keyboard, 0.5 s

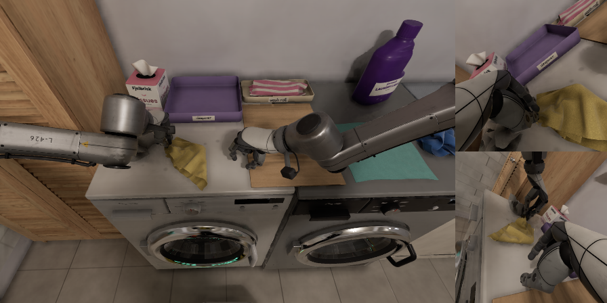R 40 485 385, -20 97 13, -82 -24 52, 16, tips 15 28 134, 17 73 136, 7 47 80, -11 43 71. L -187 485 456, 0 100 3, -3 3 -100, 0, tips 18 -47 132, 25 -59 135, 6 -59 134, -11 -56 131. Base. Head 0 49. Camera 548, 0 75 66, 100 0 0

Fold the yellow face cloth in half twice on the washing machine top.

L> d3 r12 s4 k2 q1 thumb 1 -2 0 index -1 2 0 middle 0 1 -1 ring 0 1 0
